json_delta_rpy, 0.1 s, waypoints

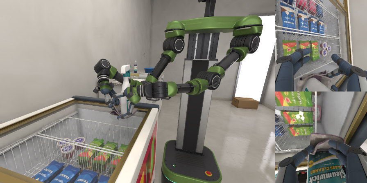R 483 -519 892, -16 33 -93, -98 -15 12, 39, tips 0 -29 145, 12 27 146, -12 27 146. L 595 -454 910, 32 -65 -69, -15 -75 64, 55, tips 0 36 146, 12 -35 146, -12 -36 146. Camera 1123 -187 1163, -93 -27 -25, -29 96 1

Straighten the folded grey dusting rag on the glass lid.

{"right": {"position": {"x": 5.6, "y": 1.7, "z": 0.0}, "rotation": {"roll": 0.3, "pitch": -0.6, "yaw": 0.3}, "grip": 0.22, "thumb": {"thumb_x": 0.0, "thumb_y": 6.4, "thumb_z": 0.0}, "index": {"index_x": 0.0, "index_y": -5.4, "index_z": 0.0}, "middle": {"middle_x": 0.0, "middle_y": -5.4, "middle_z": 0.0}}, "left": {"position": {"x": -0.1, "y": -0.8, "z": -0.8}, "grip": 0.45, "thumb": {"thumb_x": 0.0, "thumb_y": 0.3, "thumb_z": 0.0}, "index": {"index_x": 0.0, "index_y": -0.5, "index_z": -0.1}, "middle": {"middle_x": 0.0, "middle_y": -0.4, "middle_z": 0.0}}}
